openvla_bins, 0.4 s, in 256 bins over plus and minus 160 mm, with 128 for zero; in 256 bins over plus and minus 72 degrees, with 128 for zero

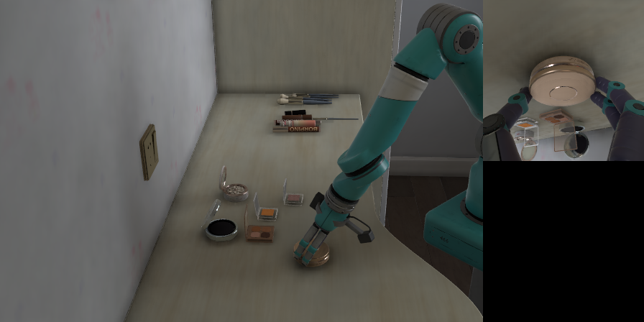R 139 171 1227, -33 74 58, -52 37 -77, 64, tips 0 -41 122, 10 39 123, -10 37 123. Camera 750, -4 -89 -46

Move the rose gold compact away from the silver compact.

128 127 127 128 128 127 182 128 120 128 128 135 128 128 136 128
